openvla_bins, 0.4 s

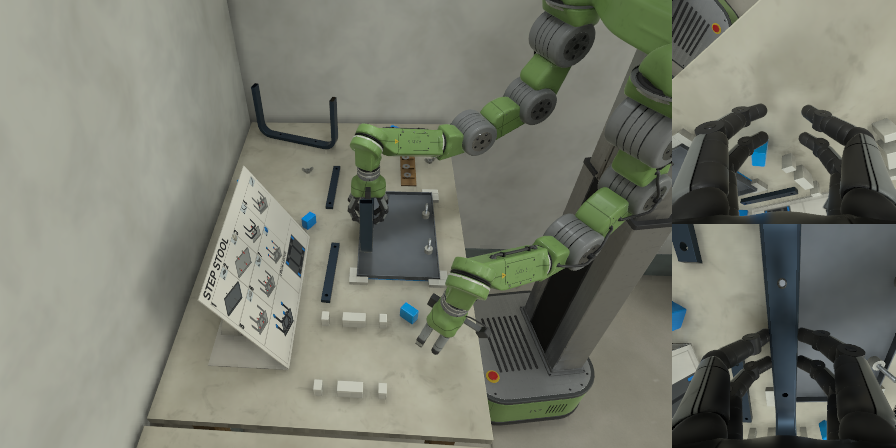R 91 -24 1356, 4 71 71, 100 3 -8, 25, tips 18 -21 147, 18 21 146, -18 21 146, -18 -21 146. L 227 258 1100, -10 62 78, -60 58 -54, 37, tips 18 27 146, 18 -27 146, -18 -27 146, -18 27 146. Base. Camera 1874, -4 -70 -71

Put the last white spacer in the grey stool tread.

129 135 133 128 128 128 21 128 128 128 128 128 128 128 128 128 128 128 128 128 128 128 128 128 128 77 128 128 128 128 128 128 128 128 128 128 128 128 128 128 128
